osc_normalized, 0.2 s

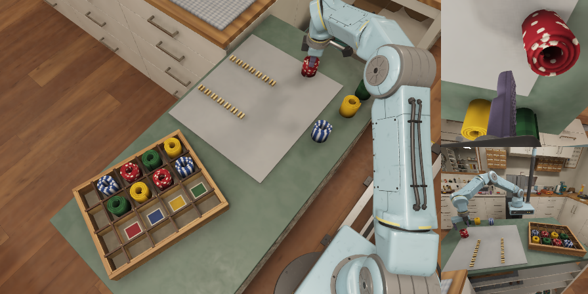R 541 -471 102, 0 0 -100, 48 -88 0, 65. Base. Camera 259 210 910, 34 -29 -89, -75 -66 -7

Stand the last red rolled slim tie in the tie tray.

[-0.001, -0.020, -0.069, 0.000, 0.000, 0.000, -0.82, 0.000, 0.000, 0.000]
